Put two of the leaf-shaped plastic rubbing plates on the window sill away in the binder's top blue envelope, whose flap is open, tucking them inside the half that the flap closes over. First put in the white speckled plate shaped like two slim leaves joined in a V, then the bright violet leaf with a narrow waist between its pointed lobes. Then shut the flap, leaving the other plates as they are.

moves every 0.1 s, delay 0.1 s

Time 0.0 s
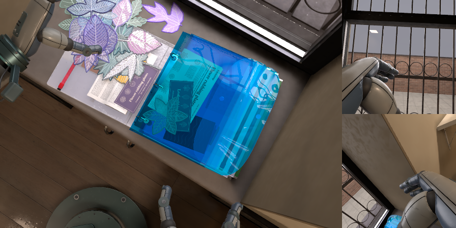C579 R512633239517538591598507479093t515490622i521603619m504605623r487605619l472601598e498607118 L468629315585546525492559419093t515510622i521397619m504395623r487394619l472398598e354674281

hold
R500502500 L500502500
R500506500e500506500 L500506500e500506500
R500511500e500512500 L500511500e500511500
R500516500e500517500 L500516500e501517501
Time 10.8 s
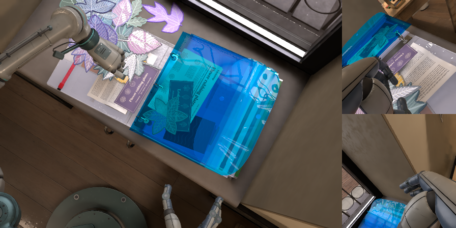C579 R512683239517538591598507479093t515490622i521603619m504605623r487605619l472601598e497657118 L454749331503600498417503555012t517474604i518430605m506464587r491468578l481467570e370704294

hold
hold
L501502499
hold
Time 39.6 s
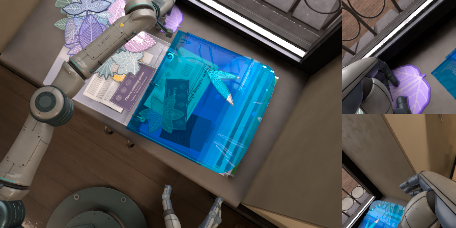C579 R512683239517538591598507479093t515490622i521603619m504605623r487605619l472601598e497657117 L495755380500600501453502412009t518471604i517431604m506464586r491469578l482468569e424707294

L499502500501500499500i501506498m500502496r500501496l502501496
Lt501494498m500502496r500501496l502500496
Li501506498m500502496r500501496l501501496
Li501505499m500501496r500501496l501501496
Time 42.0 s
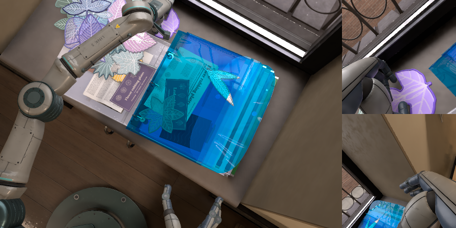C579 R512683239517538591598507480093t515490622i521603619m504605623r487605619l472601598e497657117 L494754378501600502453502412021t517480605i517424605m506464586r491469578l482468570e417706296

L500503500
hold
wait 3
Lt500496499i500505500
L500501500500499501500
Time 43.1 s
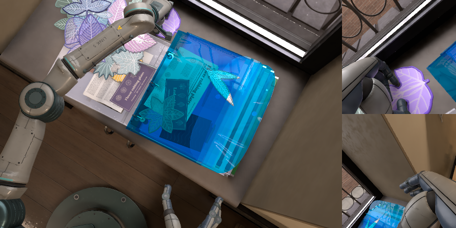C579 R512683239517538591598507479093t515490622i521603619m504605623r487605619l472601598e497657117 L494755377500600501455501411014t517475604i517429605m506464586r491469578l482468570e418707296

L504501499500493501500t501501501i500498501m500500502r500500501l500500501
L505501499500493500500t500506502m500499503
L505501501500493500500t500509503l500499502
L506502501500493500500i499494503m500499501l500499501
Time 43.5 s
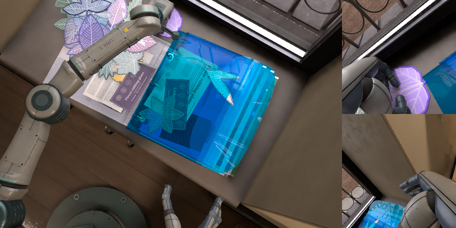C579 R512683239517538591598507479093t515490622i521603619m504605623r487605619l472601598e497657117 L496755377500600500464500407003t517469602i519437602m506465585r492469577l482469569e423706295

L506502500500493500500t500501500i499495502
L506502500500493500500i499495503
L505503501500494501500t500499500i499495503
L504502500500495501500i499496502
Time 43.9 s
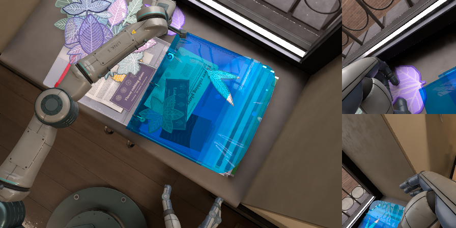C579 R512683239517538591598507479093t515490622i521603619m504605623r487605619l472601598e497657117 L498755377501600500476500403013t517475604i518431604m506464587r491469578l481468570e429706292

L503503500500496500500
L502503501i499497501
hold
Li499499501
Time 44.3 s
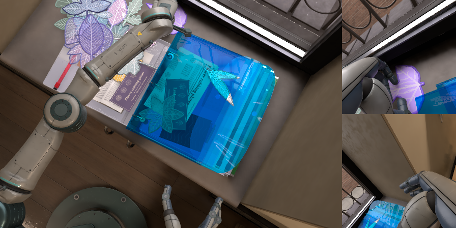C579 R512683239517538591598507479093t515490622i521603619m504605623r487605619l472601598e497657117 L500755377501600501481501402013t517475604i517429605m506464587r491469578l481468570e434706289

hold
hold
Li499500501
hold
Li500501501
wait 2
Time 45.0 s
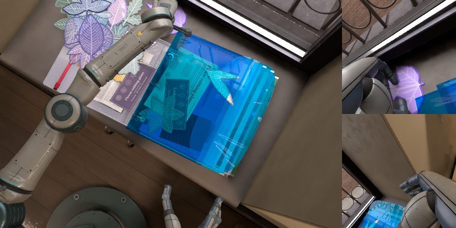C579 R512683239517538591598507479093t515490622i521603619m504605623r487605619l472601598e497657117 L500755377501600501481501402013t517475604i517429606m506464587r491469578l481468570e434706289

hold
Li499500500
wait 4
L500502499i500499500
L500502498498499501500
L500502496497498502500
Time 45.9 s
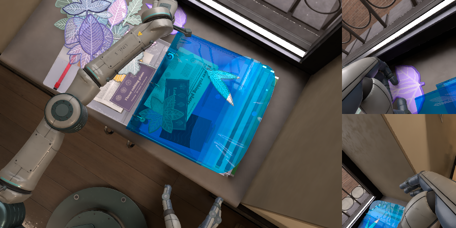C579 R512683239517538591598507479093t515490622i521603619m504605623r487605619l472601598e497657117 L500755377500600500481501402013t517474604i517430606m506464587r491469578l481468570e434706289

L500501493496497502500
L499501492496496501500
L499502492496496500500
L498502492496496501500i499500500
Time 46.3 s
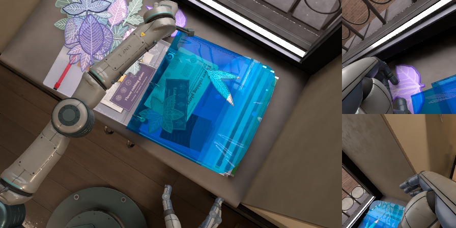C579 R512683239517538591598507479093t515490622i521603619m504605623r487605619l472601598e497657117 L500755374499600496486495401013t517474604i517430605m506464587r491469578l481468570e439706286

L499502492496496501500
L500502493496497500500
L500502496497498500500
Li499500501
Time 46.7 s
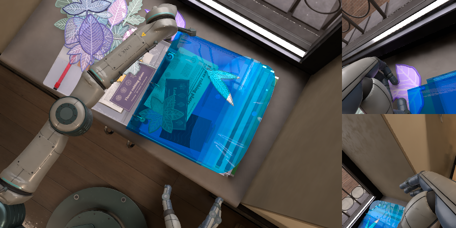C579 R512683239517538591598507479093t515490622i521603619m504605623r487605619l472601598e497657117 L499755371498600491491491401013t517474604i517430605m506464587r491469578l481468570e438705287

hold
hold
hold
hold
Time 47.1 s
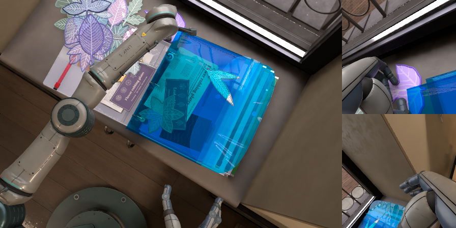C579 R512683239517538591598507479093t515490622i521603619m504605623r487605619l472601598e497657117 L499755371499599489492489401012t517474604i517431605m506464587r491469578l481468570e439705286

L500499500t500503500i499495501
L500496501500501500500t498510503i497486503
L499495502500503500500i497485502
L497495503500506500500i499493501
L495497504501513499500i500500499
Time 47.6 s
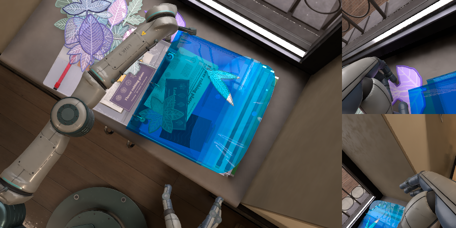C579 R512683239517538591598507479093t515490622i521603619m504605623r487605619l472601598e497657117 L499753371498599489490489401026t516482607i516419607m506464587r491469578l481468570e439704286

L494499506502519498500t500501500i500503499
L491501508503524498500
L491501508503528497500i500501500
L490501509504531497500
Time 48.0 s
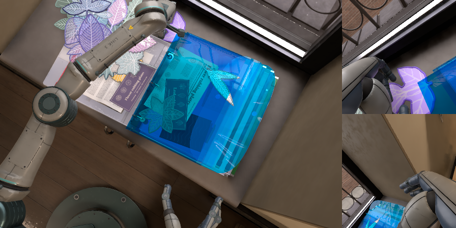C579 R512683239516538591598507480093t515490622i521603619m504605623r487605619l472601598e497657117 L497752373498600493465493407028t516484607i516419606m506464587r491469578l481468570e426704293

L490501510504530497500
L490503509503527497500
L492503508502524497500
L494502506502518498500
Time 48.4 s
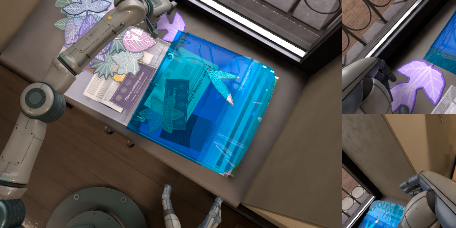C579 R512683239516538591598507480093t515490622i521603619m504605623r487605619l472601598e497657117 L492753377500600499428499431028t516485607i516420607m506464587r491469578l481468570e419706296

L497502503502512499500
L498501502
hold
hold
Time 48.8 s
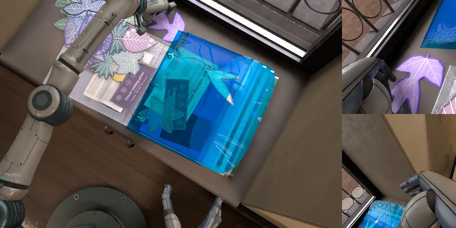C579 R512683239517538591598507479093t515490622i521603619m504605623r487605619l472601598e497657117 L491754379502600502416503446028t516485607i516420607m506464587r491469578l481468570e423707294

hold
Lt500498500i500502500r500500499
L499502500t501493499i501507499m500501497r500501497l501500498
L499503500t500497500i500503500m500500499r500500499l501500500
L499503500t500493499i501507498m500501497r500501497l501501498
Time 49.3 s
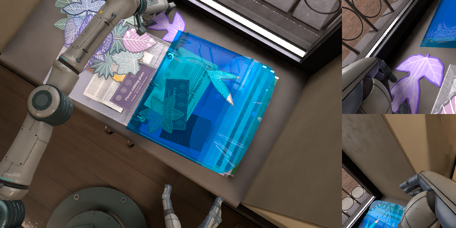C579 R512683239517538591598507479093t515490622i521603619m504605623r487605619l472601598e497657117 L491754379502600502416502446024t516482607i516422606m506464586r491469578l482468570e423707294

L499503500t500502500i500498499m500499502r500500501l500500502
L499504500
Lt501503499i500497499
L500502501t501503500i500499500m500500501
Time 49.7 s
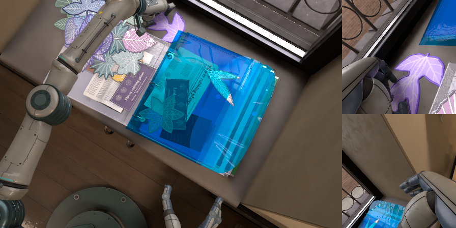C579 R512683239517538591598507479093t515490622i521603619m504605623r487605619l472601598e497657117 L490755379502600502416503446021t516480606i516423605m506464586r492469578l482468570e422708295

Lt501504500
hold
L500502500
hold
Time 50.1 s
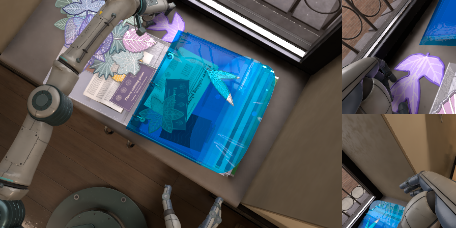C579 R512683239517538591598507479093t515490622i521603619m504605623r487605619l472601598e497657117 L490755379502600502416502446023t516481606i516422605m506464587r492469578l482468570e423708294

Lt501503500
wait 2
Lt501497498i501505500
Lt501496498
Li500505500
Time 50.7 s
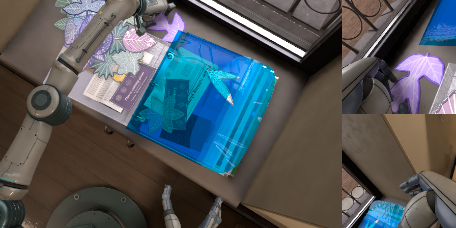C579 R512683239517538591598507479093t515490622i521603619m504605623r487605619l472601598e497657117 L490755379502600502416502446023t516481606i517423605m506464587r492469578l482468570e423708295

Lt500499500i500501500
Lt499497499i500505498m500501498r500500498l501500499
Lt499494499i501508498m500502496r500501496l502501496
Lm500502496
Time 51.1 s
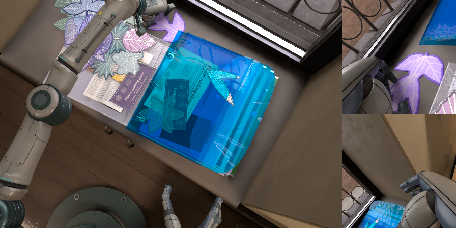C579 R512683239517538591598507479093t515490622i521603619m504605623r487605619l472601598e497657117 L490755379502600502416503446020t517479605i517425606m506464587r492469578l482468570e422708295

Li501508498m500502496r500501496l502501496
L500503501m500502496r500501496l502501496
Lm500502496r500501496l501501496
L500502500m500501496r500501496l501501496
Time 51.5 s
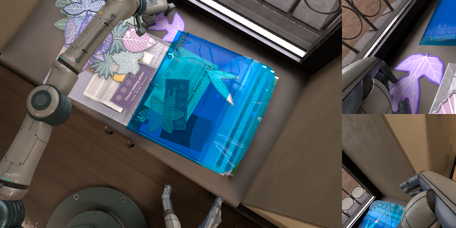C579 R512683239517538591598507479093t515490622i521603619m504605623r487605619l472601598e497657117 L490755379502600502416503446019t517480605i517425605m506466581r492470574l483469565e423708294

Lm500501496r500501496l501500497
Lm500501496r500501496l501500497
Lm500501496r500501496
L500502501m500501496r500501496l500500498
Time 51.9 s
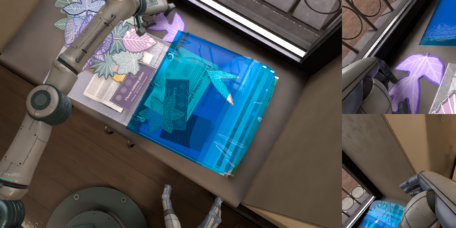C579 R512683239517538591598507480093t515490622i521603619m504605623r487605619l472601598e497657117 L490755379502600502416502445018t516480605i517425605m506468577r492471570l484470560e422708295

hold
Lm500500497r500500497l500499499
hold
hold
L500503500499500501500m500499498r500499498
